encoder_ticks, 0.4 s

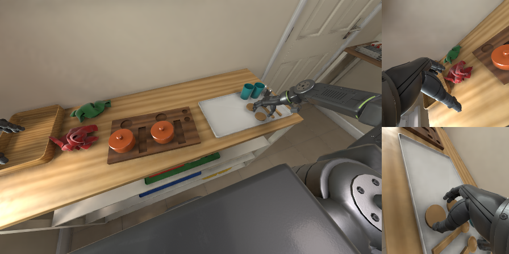R joints 100 91 -126 79 135 -47 -75, 414 -535 900, 0 0 -100, 79 62 0, 61, tips 13 2 104, 20 76 105, 5 76 105, -8 34 55, -18 33 50. L joints 1 81 20 126 74 -82 33, 432 369 1111, 0 0 -100, -100 0 0, 81, tips 13 10 103, 18 -89 104, 3 -90 105, -11 -90 102, -24 -88 86. Torso joints 753. Base. Head -20 55. Camera 120 -25 1413, 54 -20 -82, -34 -94 0
3184,3078,616,2945,3587,1517,1199,61,13,2,104,20,76,105,5,76,105,-8,34,55,-18,33,50,2060,2966,2276,3483,2893,1120,2422,81,13,10,103,18,-89,104,3,-90,105,-11,-90,102,-24,-88,86,753,0,0,2048,1820,2675

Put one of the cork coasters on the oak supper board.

3148,3055,593,2920,3656,1549,1136,69,13,-1,104,20,80,105,5,80,105,-8,34,56,-18,33,50,2060,2966,2276,3483,2893,1120,2422,81,13,10,103,18,-89,104,3,-90,105,-11,-90,102,-24,-88,86,753,0,0,2048,1822,2675
